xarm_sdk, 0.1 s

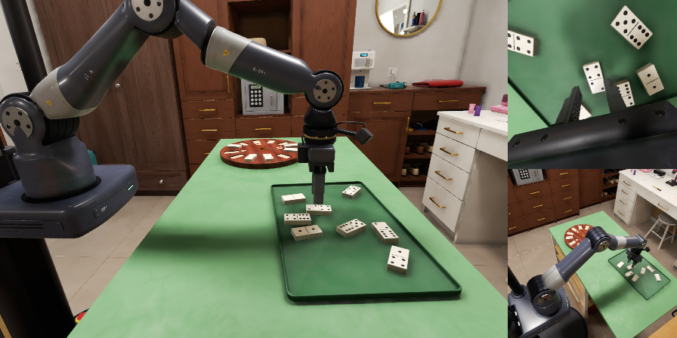R 670 -15 48, 0 1 -100, -5 -100 -1, 37. Base. Camera 583 -564 316, -9 93 -35, 100 8 -4
arm.set_servo_cartesian([670.3, -14.7, 48.2, -179.5, 0.0, -2.9])
arm.set_gripper_position(287)
base.move(0.0, 0.0, 0.0)

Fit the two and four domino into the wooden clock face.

arm.set_servo_cartesian([673.5, -21.4, 46.2, -179.6, -0.2, -3.0])
base.move(0.0, -0.1, 0.0)
